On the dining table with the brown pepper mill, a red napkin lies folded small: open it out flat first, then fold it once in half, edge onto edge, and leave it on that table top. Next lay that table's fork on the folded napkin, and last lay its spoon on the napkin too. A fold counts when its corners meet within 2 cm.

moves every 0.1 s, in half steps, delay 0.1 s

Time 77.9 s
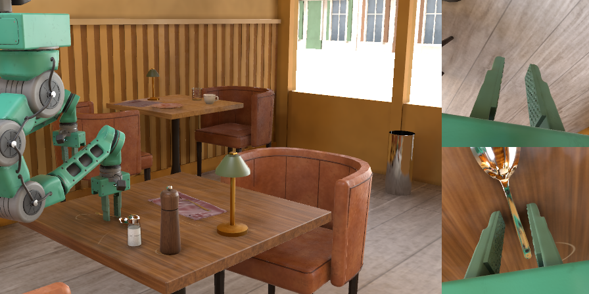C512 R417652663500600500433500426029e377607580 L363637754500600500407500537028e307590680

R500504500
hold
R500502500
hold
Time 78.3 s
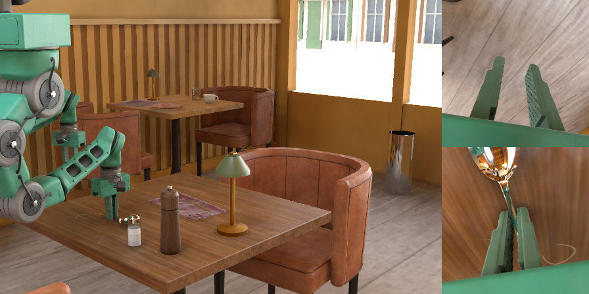C512 R417653663500600500433500426008e377607579 L363637754500600500407500537028e307590680

R500498500
R500480500
R500458500
R500446500
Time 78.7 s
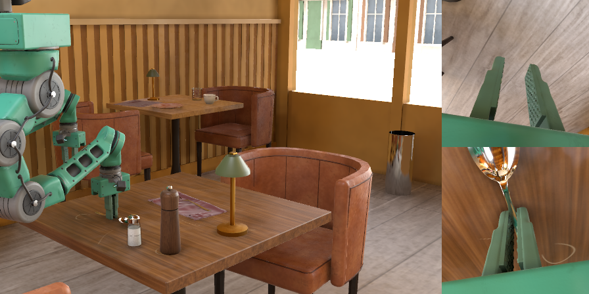C512 R417651663500600500433500426007e377606579 L363637754500600500407500537028e307590680

R500450500
R500470500
hold
hold
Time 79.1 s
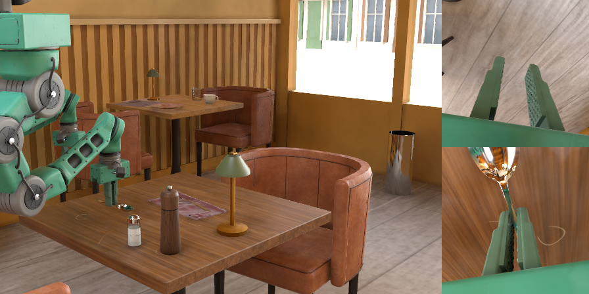C512 R417642663500600500433500426007e378603581 L363637754500600500407500537028e307590680

R512490506
R525480514
R543472531500502500500
R560472541499504498500
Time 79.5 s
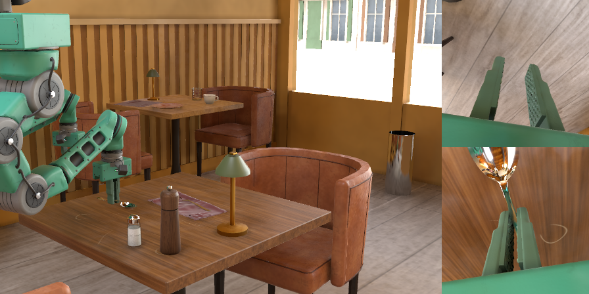C512 R419640665500600500433500426007e378603583 L363637754500600500407500537028e307590680

R575480548500506497500
R583490552502506499500
R585496555502506499500
R586498557502506499500
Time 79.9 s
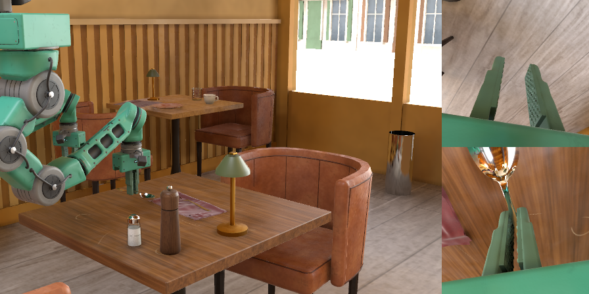C512 R434636674499600500430499428007e386601598 L363637754500600500407500537028e307590680

R585504555500506497500
R584512554500506497500
R576528549
R567542544502504499500
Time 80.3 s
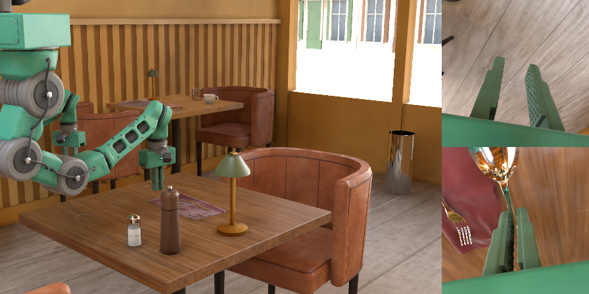C512 R452637686499600499427499432007e398600613 L363637754500600500407500537028e307590680

R553552534502504499500
R537552525
R519544513500502497500
R508534504
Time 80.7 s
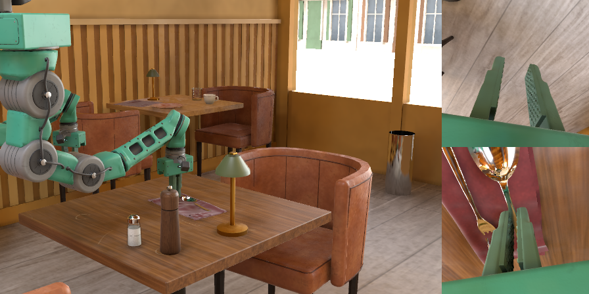C512 R463646694499600500426499433007e405601621 L363637754500600500407500537028e307590680

R501524502
R500516500
hold
R500502500
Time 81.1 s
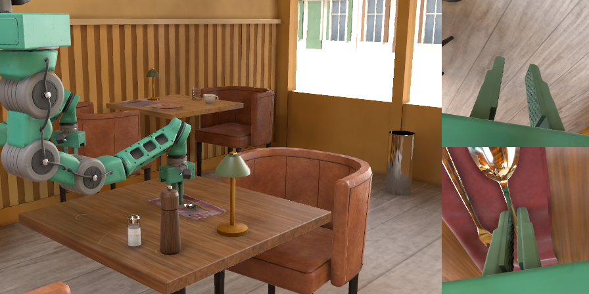C512 R464652694500600500425500434007e406602622 L363637754500600500407500537028e307590680

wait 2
R500500500500500500510
R500498500500500500519
hold
R500496500500500500519
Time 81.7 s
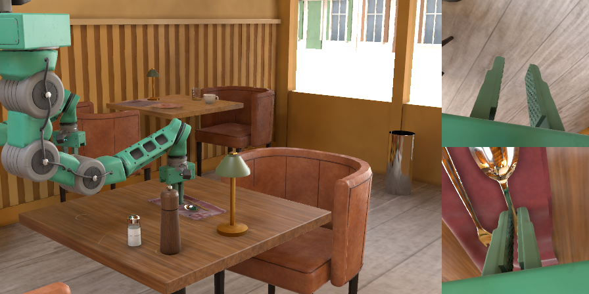C512 R464652694500600500425500434010e405602621 L363637754500600500407500537028e307590680

R500494500
R500492500
R500480500
R499464498
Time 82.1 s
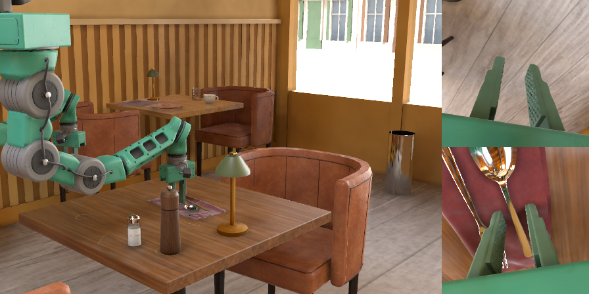C512 R464650694500600500425500434027e406602622 L363637754500600500407500537028e307590680

R492442489502502499500
R482432474502506499505e483490480
R465438449503512498500e469500458
R452452428505518497508
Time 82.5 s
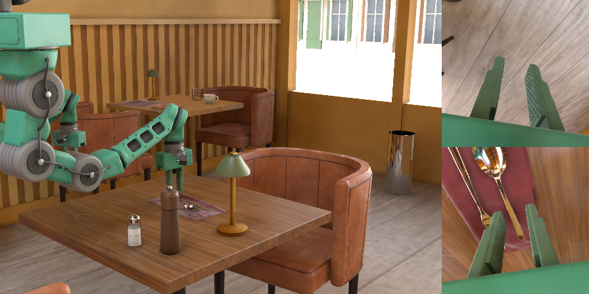C512 R462638691501600501423502436027e404600620 L363637754500600500407500537028e307590680

R442462414507520495500
R439466409507522495510
R441468412505522497500
R447470420506520498500
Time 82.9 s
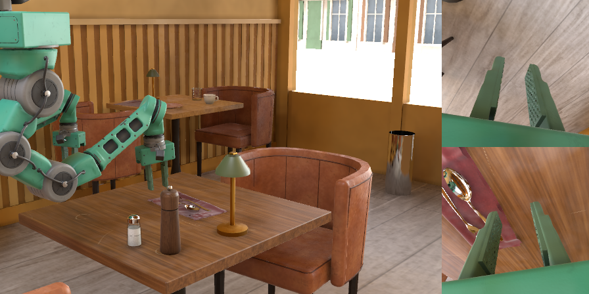C512 R450629673506600506415509449038e391601603 L363637753500600500407500537028e307589680

R459478438504514499500
R472486456502510499500
R485494479
hold
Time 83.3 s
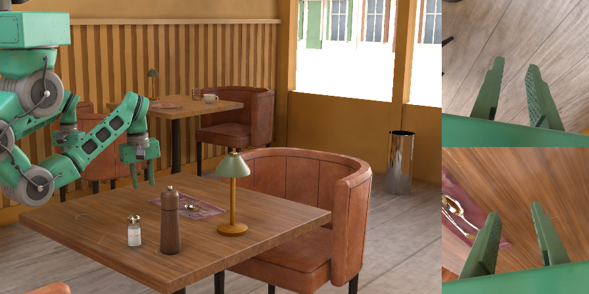C512 R442625661509599509410512457038e380600590 L363637753500600500407500537028e307589680

hold
hold
hold
hold
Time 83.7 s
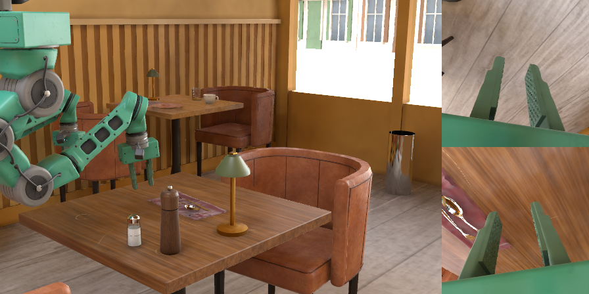C512 R442625661508599509410511457038e379600590 L363637754500600500407500537028e307589680

hold
hold
hold
hold
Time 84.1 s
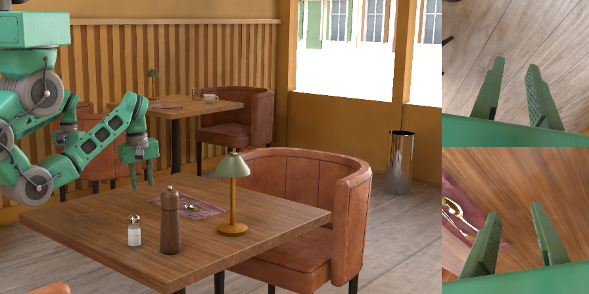C512 R442625661508599508410511457038e379600590 L363637754500600500407500537028e307589680

hold
hold
hold
hold
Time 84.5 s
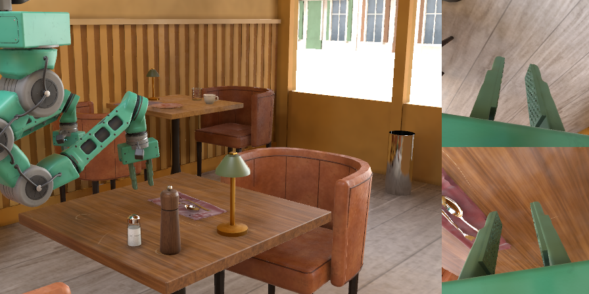C512 R442625661508599508410511457038e379600590 L363637754500600500407500537028e307589680

done
